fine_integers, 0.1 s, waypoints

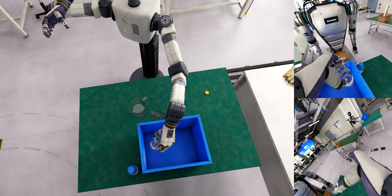R 490 -227 671, 71 66 -24, 67 -74 -4, 96, tips 15 -12 123, 21 106 124, 4 106 125, -13 107 122, -28 104 102. L 769 461 420, 23 -40 -89, -87 -50 0, 36, tips 14 -19 125, 21 -68 125, 4 -73 125, -12 -66 122, -28 -66 109. Camera 901 525 1350, -33 -21 -92, -41 91 -6
48984,-22714,67102,-20263,-7514,-15586,9600,1495,-1194,12310,2112,10564,12424,394,10624,12531,-1255,10668,12163,-2815,10436,10223,76865,46146,42023,24611,-14207,6027,3638,1423,-1884,12451,2128,-6780,12533,429,-7265,12517,-1249,-6646,12164,-2770,-6648,10912

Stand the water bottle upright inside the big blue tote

48961,-22572,67127,-20277,-7522,-15586,9600,1493,-1193,12310,2112,10562,12425,393,10622,12532,-1256,10666,12164,-2815,10434,10224,76863,46263,41996,24578,-14220,6059,2181,1549,-4919,11637,2034,-5045,11965,389,-6386,12217,-1241,-6253,12057,-2763,-6634,10909
